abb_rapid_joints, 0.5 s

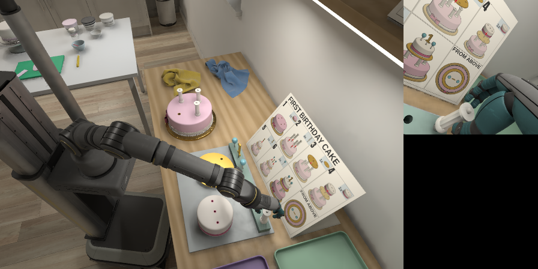R joints 26 55 18 56 -8 29 -11, 696 -147 124, 9 -1 -100, 99 -7 9, 36, tips 13 15 105, 18 64 105, 3 63 106. Torso joints 530. Base. Camera 560 -465 882, -11 63 -77, 99 12 -4
MoveAbsJ [25.6,55.5,18.3,55.8,-8.4,29.1,-10.8], vmax, fine, tool0;
g_MoveTo 35.7;
Set_thumb [12.6,15.3,104.8];
Set_index [18.3,63.8,105.3];
Set_middle [3.3,63.4,105.7];
Set_torso [530.2];
Set_base [0.0,0.0,0.0];

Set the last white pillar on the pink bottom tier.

MoveAbsJ [25.7,56.2,18.3,56.3,-8.4,27.9,-11.0], vmax, fine, tool0;
g_MoveTo 36.0;
Set_thumb [12.4,15.3,104.8];
Set_index [18.3,64.5,105.2];
